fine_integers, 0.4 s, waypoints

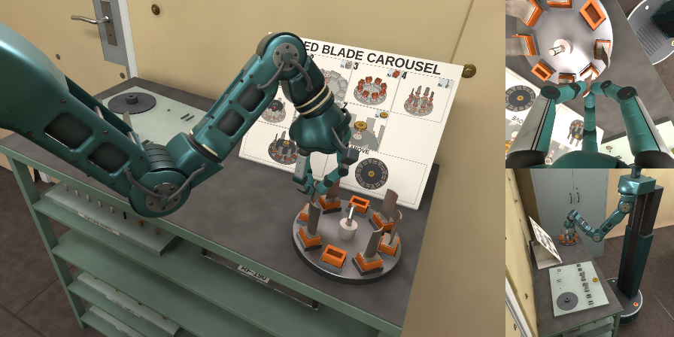R 370 -359 105, 0 -3 -100, -12 99 -3, 8, tips 0 -15 153, 10 6 151, -9 5 152. Base. Camera -165 -396 523, 77 22 -59, 30 -95 4
37024,-35907,10465,1839,-31350,483,799,0,-1509,15325,966,558,15084,-922,532,15180,0,0,0

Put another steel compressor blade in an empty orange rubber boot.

37680,-34654,12965,1871,-31286,484,3036,0,-2437,15245,1978,1107,15189,-2107,1166,15187,-2,3,-2
